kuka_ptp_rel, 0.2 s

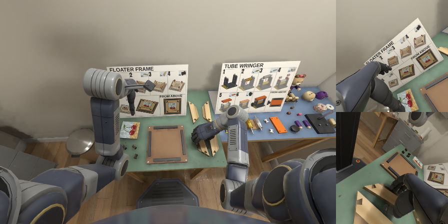R joints 36 9 -21 88 39 -109 -105, 353 -198 27, 0 0 -100, -15 99 0, 44, tips 15 17 125, 21 76 125, 4 76 125, -12 77 122, -28 79 109. L joints -11 30 -6 120 -8 -115 12, 448 120 275, 0 0 -100, -100 0 0, 96, tips 15 12 123, 21 -106 124, 4 -106 125, -13 -107 122, -28 -104 102. Torso joints 662. Base. Camera 103 -4 710, 54 -3 -84, -5 -100 0

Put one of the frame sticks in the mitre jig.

R: PTP_REL {A1 -0.05, A2 -0.07, A3 -0.03, A4 -0.35, A5 -0.10, A6 0.38, A7 -0.22}
R: GRIP(43.9)
